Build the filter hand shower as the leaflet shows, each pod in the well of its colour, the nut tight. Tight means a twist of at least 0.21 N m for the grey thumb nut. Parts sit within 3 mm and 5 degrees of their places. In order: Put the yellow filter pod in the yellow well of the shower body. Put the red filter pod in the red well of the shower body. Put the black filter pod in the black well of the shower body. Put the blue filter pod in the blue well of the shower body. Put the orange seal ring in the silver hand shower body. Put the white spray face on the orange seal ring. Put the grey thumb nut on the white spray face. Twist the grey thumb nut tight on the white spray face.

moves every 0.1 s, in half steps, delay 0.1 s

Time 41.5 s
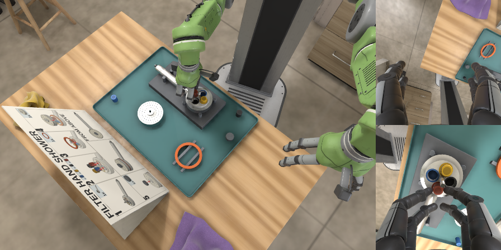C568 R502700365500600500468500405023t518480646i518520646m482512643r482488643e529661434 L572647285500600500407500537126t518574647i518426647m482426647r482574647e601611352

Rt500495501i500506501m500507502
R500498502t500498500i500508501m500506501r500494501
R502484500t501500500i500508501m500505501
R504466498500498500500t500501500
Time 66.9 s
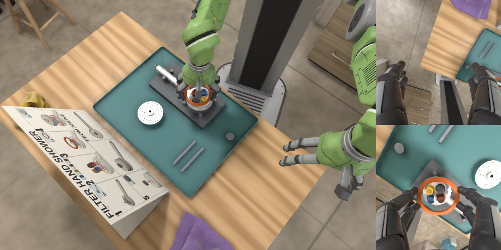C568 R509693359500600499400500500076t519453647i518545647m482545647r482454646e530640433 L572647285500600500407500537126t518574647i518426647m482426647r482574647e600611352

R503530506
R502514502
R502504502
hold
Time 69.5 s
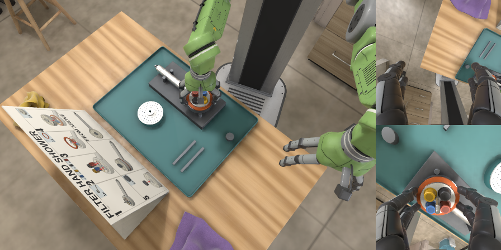C568 R511704360500600500400500498076t519453647i518545647m482545647r482454646e531644435 L572647285500600500407500537126t518574647i518426647m482426647r482574647e600611352

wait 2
R502500502i500486499m500486499r500518499
R502500502500502500500t500503500i500494500m500494500r500508500
Rt500499500i500501500m500501500r500499500
hold
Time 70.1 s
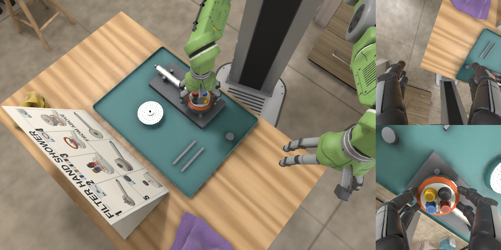C568 R511704360500600500400500499076t519453647i518545647m482545647r482453647e531644435 L572647285500600500407500537126t518574647i518426647m482426647r482574647e600611352

Rt500498500i500501500m500501500r500498500
Rt500498500i500502500m500502500r500498500
Rt500496500i500504500m500504500r500496500
Rt500491500i500511500m500512500r500492500
Rt499494500i500509500m500509500
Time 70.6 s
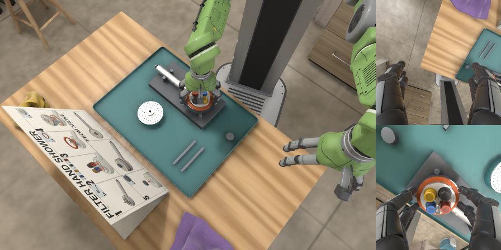C568 R511704360500600500400500499081t519450647i518548647m482548646r482451647e531644435 L572647285500600500407500537126t518574647i518426647m482426647r482574647e601611352

R500500500
hold
hold
R502498502
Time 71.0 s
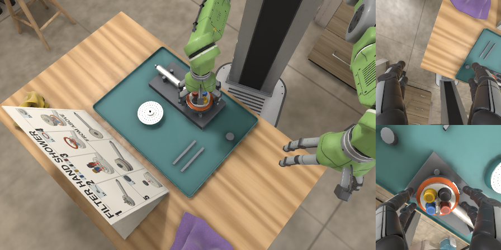C568 R511704360500600500400500499097t518444647i518557647m482557647r482443647e531645435 L572647285500600500407500537126t518574647i518426647m482426647r482574647e601611352

hold
R502488502
R500470502
R494446501500504502500
R480424498500508500500e492478481
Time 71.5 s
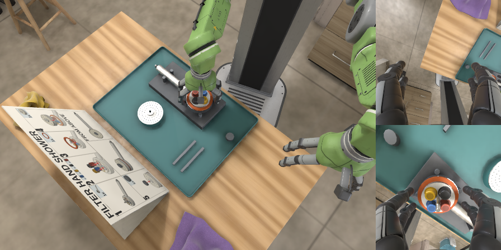C568 R511701360500600500400500499097t518444647i518557647m482557647r482443647e531643435 L572647285500600500407500537126t518574647i518426647m482426647r482574647e601611352

R457426488500512500500e483478466
R428450479502518500500
R404486475502520500500
R392520476500520500500
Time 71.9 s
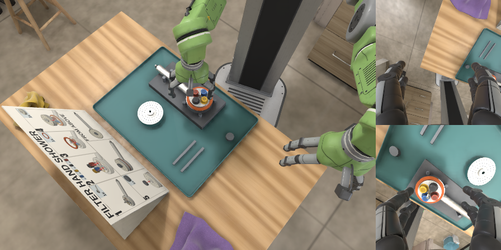C568 R502688358500600500400500508097t518444647i518557647m482557647r482443647e527639429 L572647285500600500407500537126t518574647i518426647m482426647r482574647e601611352

R390544478500518500500
R399560480500520502500
R417562484498518502500
R437560490498516502500
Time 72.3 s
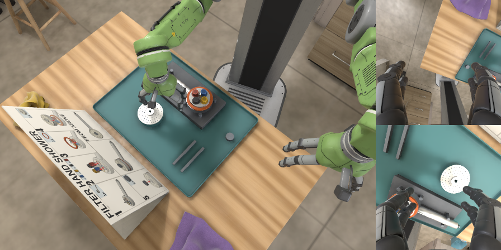C568 R479696352501600501403501522097t518444647i518557647m482557647r482443647e517640419 L572647285500600500407500537126t518574647i518426647m482426647r482574647e601611352

R456548496498512504500
R478532500
R492518501
hold
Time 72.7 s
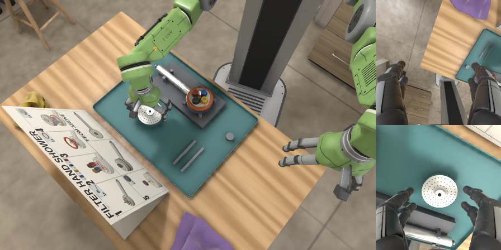C568 R469706350501600501405500531097t518444647i518557647m482557647r482443647e511642415 L572647285500600500407500537126t518574647i518426647m482426647r482574647e601611352

R502502502
R502502504
hold
hold
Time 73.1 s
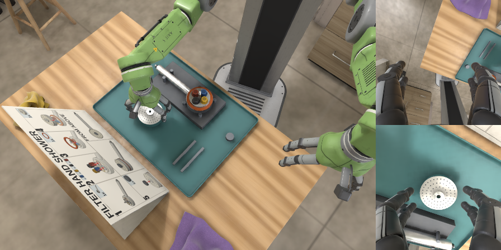C568 R469708351500600501405500531097t518444647i518557647m482557647r482443647e511643415 L572647285500600500407500537126t518574647i518426647m482426647r482574647e601611352

hold
hold
R502512502
R504526502
R502528502
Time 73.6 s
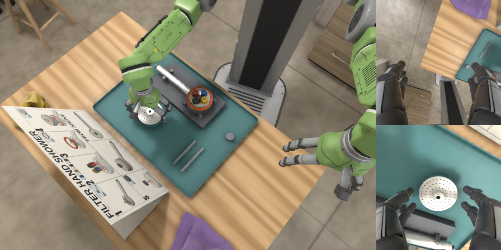C568 R469710351500600501405500531097t518444647i518557647m482557647r482443647e512644415 L572647285500600500407500537126t518574647i518426647m482426647r482574647e601611352

R500522502498500500500t500503500i500497500m500497500r500503500
R500514502t500509500i500492500m500491500r500509500
Rt500512499i500488500m500488500r500512500
Ri500488500m500488500r500512500
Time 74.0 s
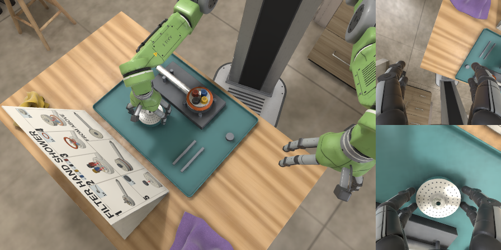C568 R468714351500600500405500531087t518449647i518552647m482552647r482448647e511645415 L572647285500600500407500537126t518574647i518426647m482426647r482574647e601611352

Rt500505500i500490500m500495500r500505500
Rt500492500i500499500m500499500r500501500
Rt500499501i500491500m500490500r500510500
Rt500507500i500481498m500480498r500521498
Rt500515499i500474496m500474496r500528496
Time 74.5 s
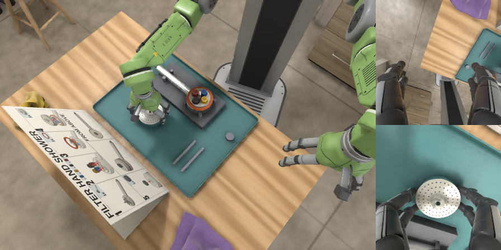C568 R468714351500600500405500531078t518451647i518545647m482545647r482453647e511645415 L572647285500600500407500537126t518574647i518426647m482426647r482574647e601611352

hold
R502498502m500477497
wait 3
R506476503
R512450505500498500500
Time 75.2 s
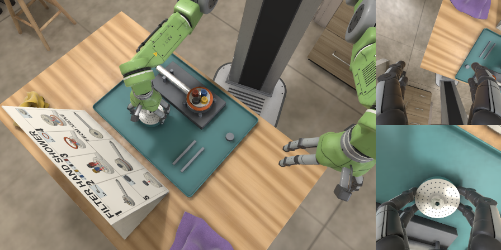C568 R469714351500600500405500531073t518453647i518543646m482543646r482453646e511645415 L572647285500600500407500537126t518574647i518426647m482426647r482574647e601611352

R531426509500490500500
R555412515500484500500
R576414521502480500500
R588426526502480500500
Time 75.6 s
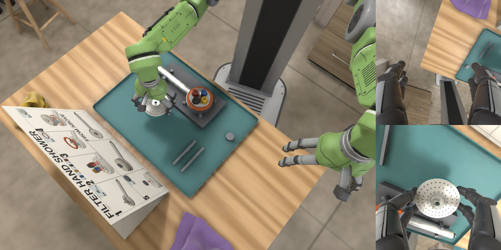C568 R476698353500600499403500523073t518453647i518543646m482543646r482453646e516642419 L572647285500600501407500537126t518574647i518426647m482426647r482574647e601611352

R600438528502478498500
R606450526502478498500
R606472522502478498500e537500534
R597496519502480498500e529514529 Le498500498
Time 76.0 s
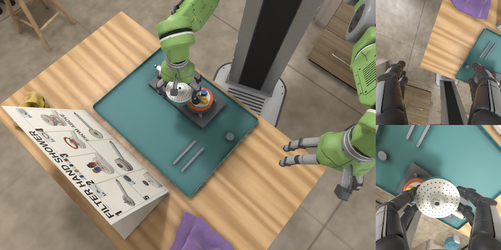C568 R497686358499600499400499507073t518453647i518543646m482543646r482453646e525639428 L572647285500600501407500537126t518574647i518426647m482426647r482574647e601611352

R569520515502486498500
R541534510502492498500
R520536506
R506526503500498498500
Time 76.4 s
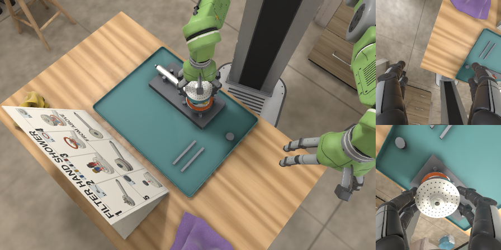C568 R510691361499600500400499499073t519453647i518543646m482543646r482453646e530642434 L572647285500600500407500537126t518574647i518426647m482426647r482574647e600611352

R502514500
hold
R504500500
hold
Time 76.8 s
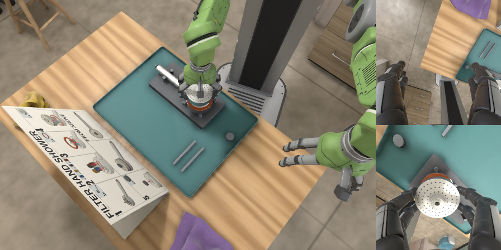C568 R510694360500600500400500498073t519453647i518543646m482543646r482453646e530644434 L572647285500600500407500537126t518574647i518426647m482426647r482574647e601611352

R502498500
hold
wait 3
R500500502
R500504502
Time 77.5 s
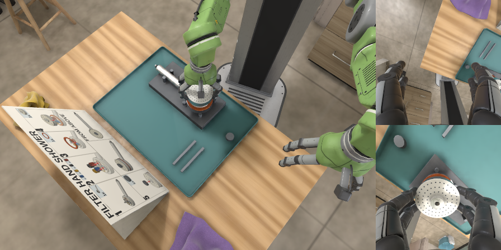C568 R510694360500600500400500498073t519453647i518543646m482543646r482453646e530644434 L572647285500600500407500537126t518574647i518426647m482426647r482574647e601611352

R502506502
R502506502
R502508502
R500508502
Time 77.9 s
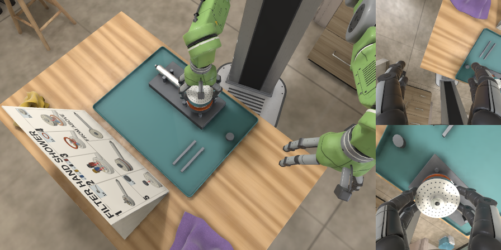C568 R510695360500600500400500498073t519453647i518543646m482543646r482453646e530645434 L572647285500600500407500537126t518574647i518426647m482426647r482574647e601611352

R500508502
R500508504
R500508502
R500508502
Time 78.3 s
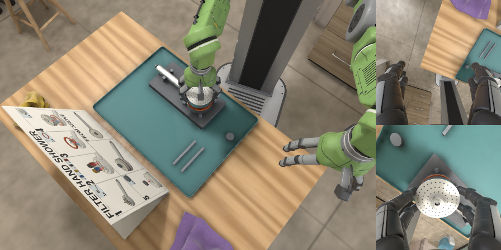C568 R510697360500600500400500498073t519453647i518543646m482543646r482453646e530646434 L572647285500600500407500537126t518574647i518426647m482426647r482574647e601611352

R502508502
R502508502
R500506502e500496500
R500508502
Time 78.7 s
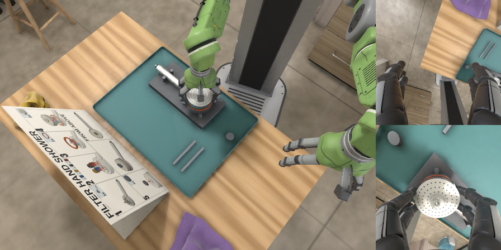C568 R510699360500600500400500498073t519453647i518543646m482543646r482453646e530647434 L572647285500600500407500537126t518574647i518426647m482426647r482574647e601611352

R502506502
R502504502
hold
hold
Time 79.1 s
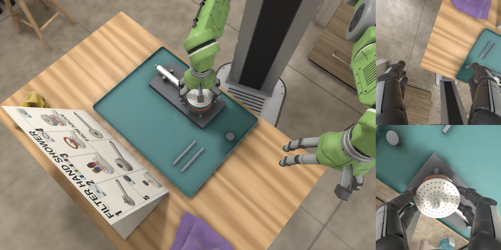C568 R510700360500600500400500498073t519453647i518543646m482543646r482453646e530646434 L572647285500600500407500537126t518574647i518426647m482426647r482574647e601611352

R500498502
hold
hold
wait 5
R502502502500502500500t500508500i501484498m501484498r501519498
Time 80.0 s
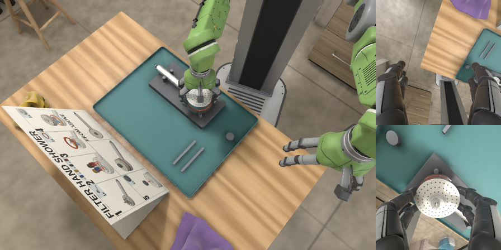C568 R510700360500600500400500498073t519453647i518543646m482543646r482453646e530646434 L572647285500600500407500537126t518574647i518426647m482426647r482574647e601611352

R502504504t500502500i500495500m500495500r500506500
R502504504500502500500t500499500i500501500m500501500r500499500
Rt500499500i500501500m500501500r500499500
Rt500498500i500502500m500502500r500498500
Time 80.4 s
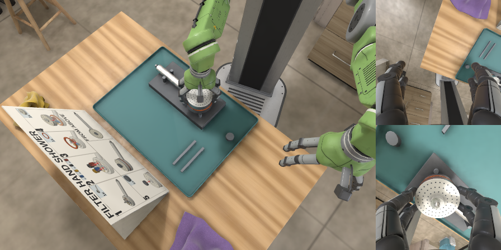C568 R510700360500600500400500499076t519452647i518544646m482544646r482452646e530646434 L572647285500600500407500537126t518574647i518426647m482426647r482574647e601611352

R500502502t500498500i500502500m500502500r500498500
Rt500494500i500508500m500508500r500494500
Rt500491500i500512500m500512500r500491500
Rt500494500i500510500m500510500r500493500
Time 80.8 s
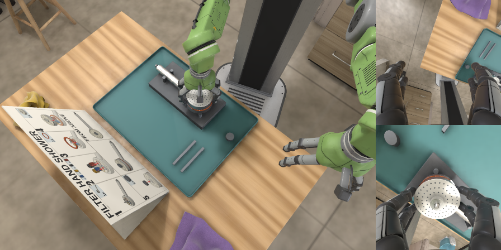C568 R510701360500600500400500499086t519447647i518549646m482549646r482448646e530646434 L572647285500600500407500537126t518574647i518426647m482426647r482574647e601611352

Rr500497500
hold
hold
R504478500
R509458495498498500500t500506500i500497500m500497500r500503500
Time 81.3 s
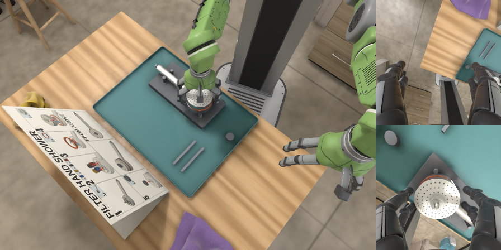C568 R510701360500600500400500499098t519443647i518557646m482557646r482443646e530646434 L572647285500600500407500537126t518574647i518426647m482426647r482574647e601611352

R524450478500492500500t500512500i500491500m500491500r500509500
R544458458500486500500t500513500i500487500m500487500r500513500
R565482432500482500500t500508500i500487500m500487500r500513500
R578512417500478500500i500488500m500488500r500513500
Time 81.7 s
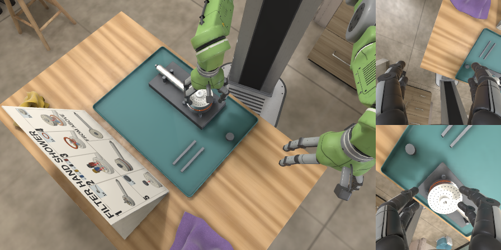C568 R517692353500600500400500492076t519455647i518547646m482547646r482453646e530642430 L572647285500600500407500537126t518574647i518426647m482426647r482574647e601611352

R576540417500478500500t500502500i500488500m500488500r500512500
R565560428498478500500t500504500i500488500m500488500r500512500
R549566450496480500500t500506500i500490500m500490500r500506500
R533560473496482498500t500510500i500495500m500495500r500505500
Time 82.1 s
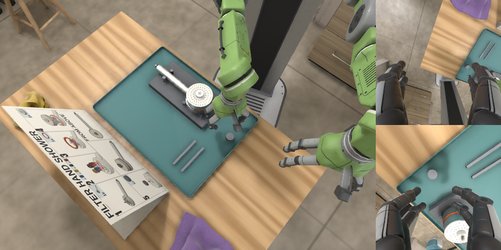C568 R532701336499600501403500476058t519459647i518534646m482534646r482467646e533643414 L572648285500600500407500537126t518574647i518426647m482426647r482574647e601611352

R515544491496488498500i500499500m500499500r500501500
R504528498t500504499i500493499m500493499r500509499
R500514502t500502500i500498500m500498500r500502500
R500504500t500502500i500498500m500498500r500502500
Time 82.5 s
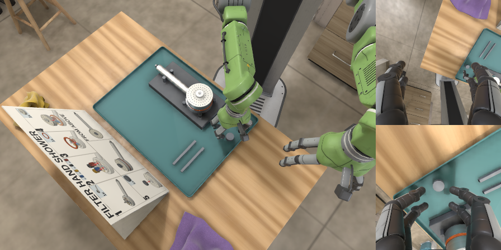C568 R535710334500600500405500470044t519467646i518528646m482528646r482472646e535646411 L572647285500600500407500537126t518574647i518426647m482426647r482574647e601611352

Rt500509499i500491498m500491498r500509498
Rt500502500i500501500m500501500r500499500
Rt500501501
Rt500498500
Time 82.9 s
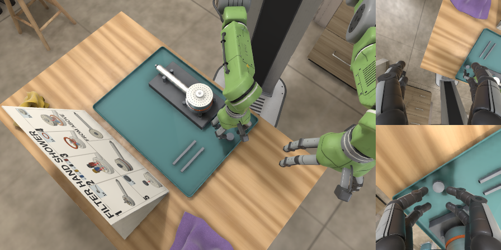C568 R535710334500600500405500470036t519472646i518524646m482524646r482475646e535646411 L572648285500600500407500537126t518574647i518426647m482426647r482574647e601611352

hold
hold
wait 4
R498500502
hold
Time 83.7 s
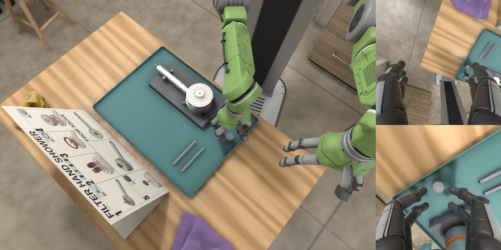C568 R535710334500600500405500470041t519471646i518528646m482528646r482472646e535646411 L572647285500600500407500537126t518574647i518426647m482426647r482574647e601611352

hold
hold
R500510502500502500500
R500520502500506500500
R500522504
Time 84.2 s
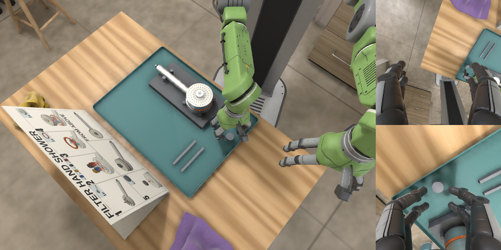C568 R534711333500600500405500470041t519471646i518528646m482528646r482472646e534646411 L572647285500600500407500537126t518574647i518426647m482426647r482574647e601611352

R500518504t500502500i500498500m500498500r500502500
R500510502500502500500t500504500i500496500m500496500r500504500
R500504504
Rt500504500i500496500m500496500r500504500
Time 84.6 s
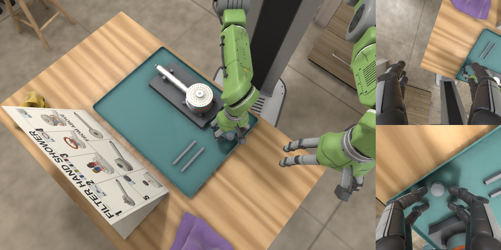C568 R534715334500600500404500473038t519473646i518527646m482527646r482473646e534648411 L572647285500600500407500537126t518574647i518426647m482426647r482574647e601611352

R500500502t500504501i500496501m500496501r500504501
Ri500496501m500496501r500504501
Rt500504500i500496500m500496500r500504500
Rt500505500i500494500m500494500r500506500
